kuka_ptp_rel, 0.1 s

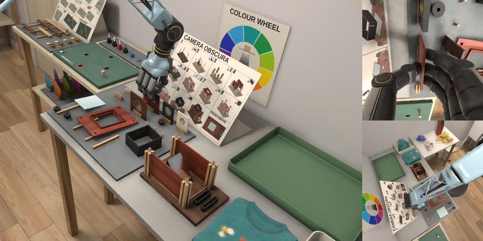R joints -9 53 -13 83 24 53 166, 809 47 90, -10 14 -98, -99 2 10, 0, tips 0 -13 175, 30 8 178, 0 9 177, -30 9 178. Torso joints 530. Camera 55 -749 768, 62 52 -59, 69 -72 10

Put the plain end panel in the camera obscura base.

PTP_REL {A1 -0.56, A2 -0.28, A3 -0.86, A4 0.05, A5 0.64, A6 0.47, A7 -0.37}
